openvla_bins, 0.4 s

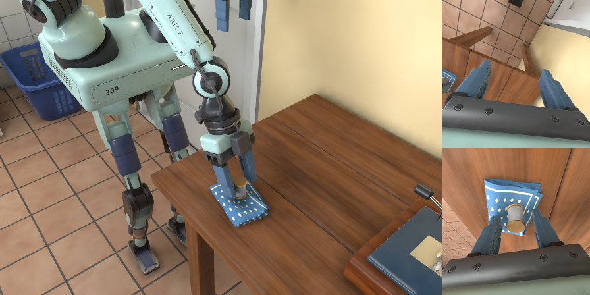R 37 71 776, 24 88 42, 71 -45 54, 52. L 31 -307 922, -1 77 64, 60 -51 62, 80. Camera 591, 0 -77 -64

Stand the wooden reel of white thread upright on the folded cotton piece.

119 91 109 128 128 128 194 128 128 128 128 128 128 216
